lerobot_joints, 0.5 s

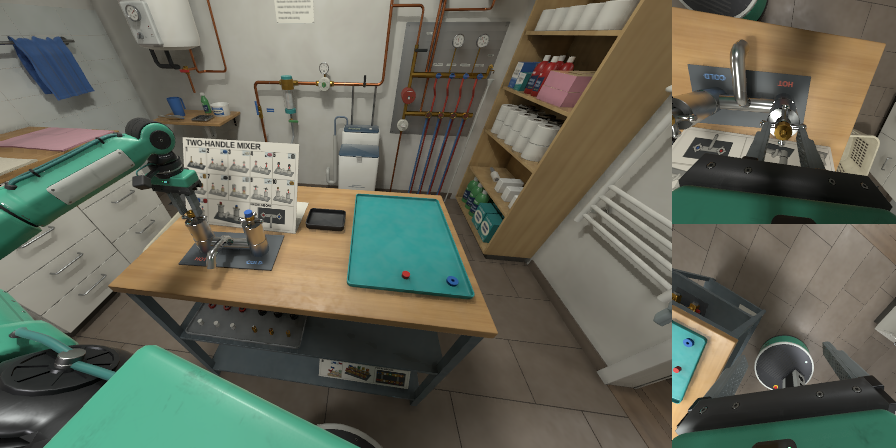R joints 103 82 -82 122 -77 106 -103, 420 -421 1042, 0 0 -100, -57 -82 0, 110. L joints 42 86 -30 99 89 -103 -158, 468 596 976, 0 0 -100, -19 98 0, 38. Torso joints 561. Base. Camera 133 30 1361, 71 26 -65, 35 -94 0
{"right_j1.pos": 102.7, "right_j2.pos": 82.2, "right_j3.pos": -81.5, "right_j4.pos": 122.1, "right_j5.pos": -77.0, "right_j6.pos": 106.5, "right_j7.pos": -103.2, "right_grip.pos": 100, "left_j1.pos": 42.2, "left_j2.pos": 86.1, "left_j3.pos": -29.9, "left_j4.pos": 99.3, "left_j5.pos": 89.1, "left_j6.pos": -102.7, "left_j7.pos": -157.7, "left_grip.pos": 34, "t1.pos": 561.2, "forward.pos": 0.0, "left.pos": 0.0, "turn_left.pos": 0.0}

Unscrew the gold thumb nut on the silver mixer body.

{"right_j1.pos": 102.7, "right_j2.pos": 82.2, "right_j3.pos": -81.5, "right_j4.pos": 122.1, "right_j5.pos": -77.0, "right_j6.pos": 106.5, "right_j7.pos": -103.2, "right_grip.pos": 100, "left_j1.pos": 42.2, "left_j2.pos": 86.1, "left_j3.pos": -29.9, "left_j4.pos": 99.4, "left_j5.pos": 89.0, "left_j6.pos": -102.6, "left_j7.pos": -158.0, "left_grip.pos": 32, "t1.pos": 561.2, "forward.pos": -0.1, "left.pos": 0.0, "turn_left.pos": 0.0}
